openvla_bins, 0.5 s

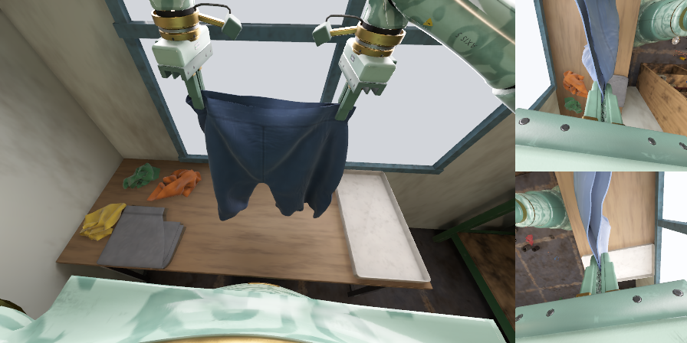R 179 -126 409, -6 61 79, 3 -79 61, 3. L -124 -150 407, 0 61 79, -25 77 -59, 3. Base. Head 5 52. Camera 1653, 0 -62 -79

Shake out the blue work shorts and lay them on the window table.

136 123 121 128 138 125 0 129 130 130 128 107 101 0 128 128 128 128 128
